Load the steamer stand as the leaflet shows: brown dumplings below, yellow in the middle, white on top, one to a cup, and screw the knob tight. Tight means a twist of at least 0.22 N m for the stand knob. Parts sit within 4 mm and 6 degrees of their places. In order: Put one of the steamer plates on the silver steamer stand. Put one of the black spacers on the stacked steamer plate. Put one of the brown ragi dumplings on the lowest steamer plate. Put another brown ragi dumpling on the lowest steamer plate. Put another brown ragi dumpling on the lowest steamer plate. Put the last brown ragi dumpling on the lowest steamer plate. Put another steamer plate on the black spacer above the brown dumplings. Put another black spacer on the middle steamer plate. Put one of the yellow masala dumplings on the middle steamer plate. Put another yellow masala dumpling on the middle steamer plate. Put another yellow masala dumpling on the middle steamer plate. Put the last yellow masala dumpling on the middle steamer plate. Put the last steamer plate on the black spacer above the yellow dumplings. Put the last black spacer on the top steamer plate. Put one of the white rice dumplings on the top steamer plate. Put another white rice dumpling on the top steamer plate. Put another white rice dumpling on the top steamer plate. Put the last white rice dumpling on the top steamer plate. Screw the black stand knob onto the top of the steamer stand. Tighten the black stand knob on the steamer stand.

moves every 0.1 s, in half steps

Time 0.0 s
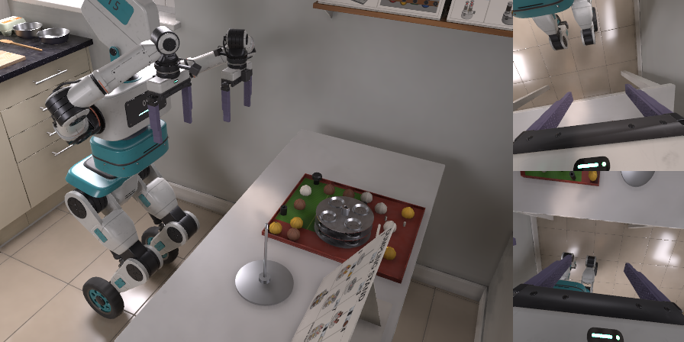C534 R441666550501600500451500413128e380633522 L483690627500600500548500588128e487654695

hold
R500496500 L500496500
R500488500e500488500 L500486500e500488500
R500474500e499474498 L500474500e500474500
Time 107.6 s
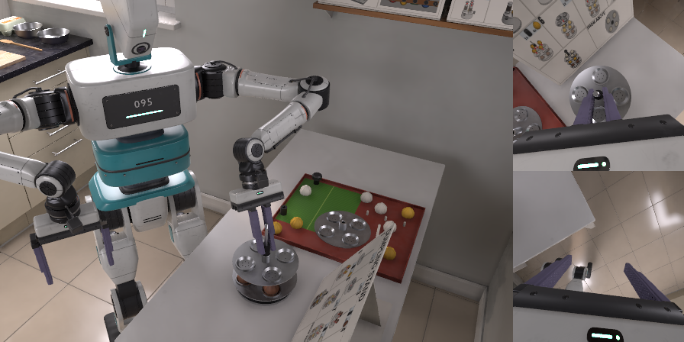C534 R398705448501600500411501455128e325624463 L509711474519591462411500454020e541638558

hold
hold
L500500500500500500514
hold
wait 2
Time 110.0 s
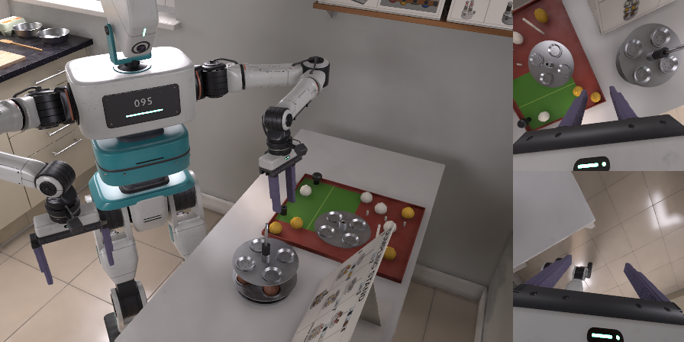C534 R398705449501600500411501455128e325624463 L524708519510599490435499424054e545637595

L549550571512472513500
L543554563509474513500
L533558545507482510500
L522558526504490505500
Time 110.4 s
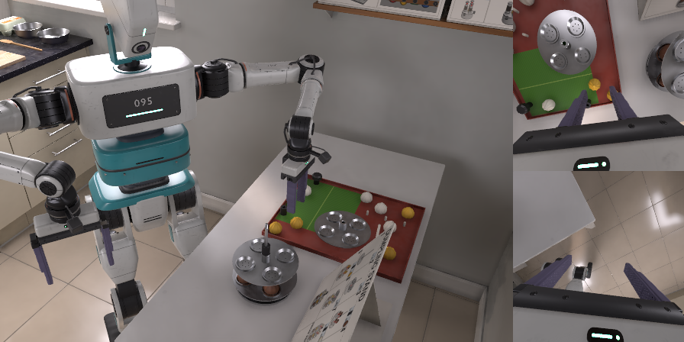C534 R398705449501600500411501455128e325624463 L533720532501600498451499413054e542640606

L511546512503494500500
L504530505
L500514500
hold
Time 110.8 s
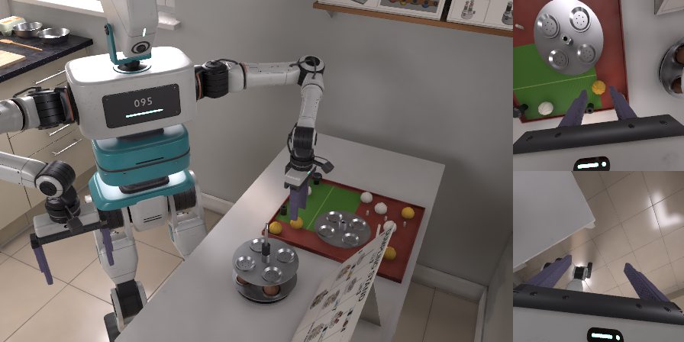C534 R398705448501600500411501455128e325624463 L534728534500600500453500412054e543641606

L500500500
hold
L500502500
L500510500
L503518500
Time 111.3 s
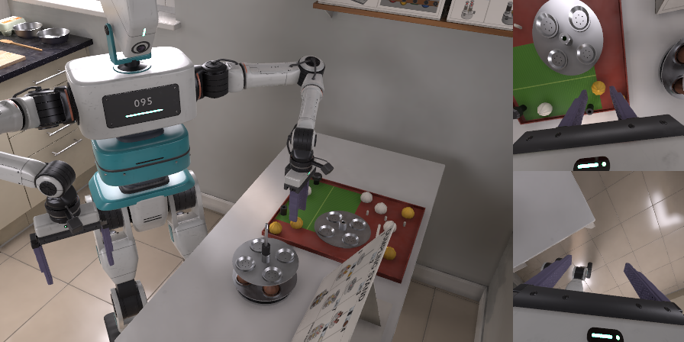C534 R398705448501600500411500455128e325624463 L534729534500600500453500412054e543641606

L503526500
L501532502
L500530503
L498528501498500501500
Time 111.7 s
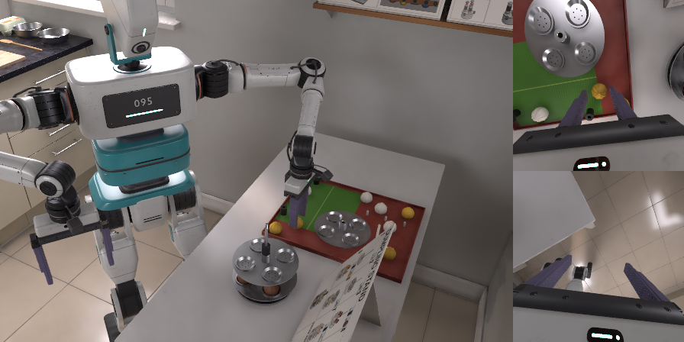C534 R398705448501600500411500455128e325624463 L535736534500600500453500412054e543642604

L501524502
L501520502
L500512500
hold
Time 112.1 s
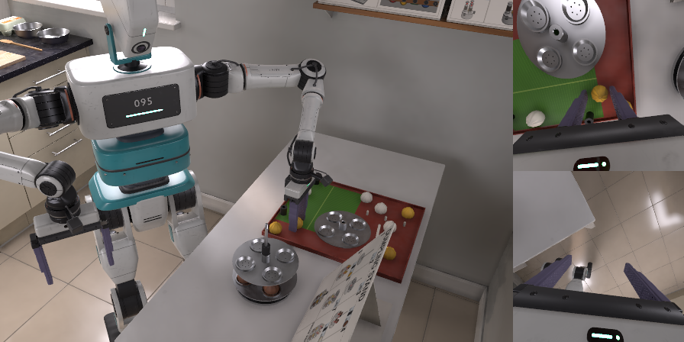C534 R398705448501600500411500455128e325624463 L535739534500600499453499412054e543643604

hold
L500498500500500500497
L500500500500500500509
hold
L500500500
L500500500500500500497
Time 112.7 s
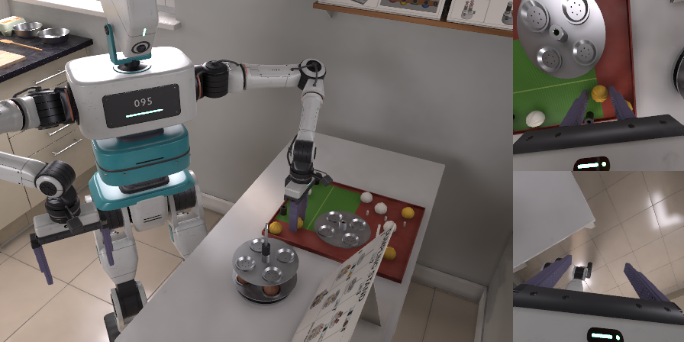C534 R398705448501600500411500455128e325624463 L535739534500600499453499412051e543643604

hold
hold
hold
hold
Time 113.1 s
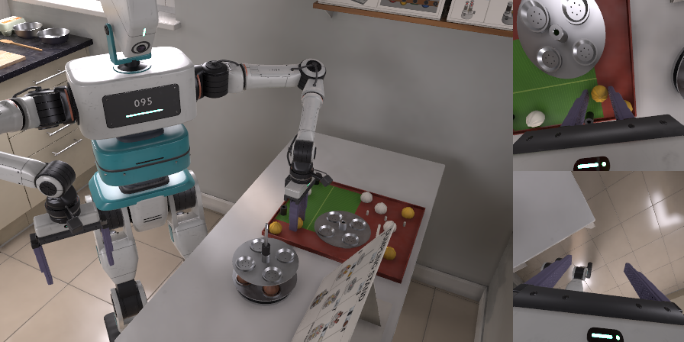C534 R398705448501600500411500455128e325624463 L535739534500600499453499412048e543643604

L500500500500500500497
hold
L500500500500500500497
hold
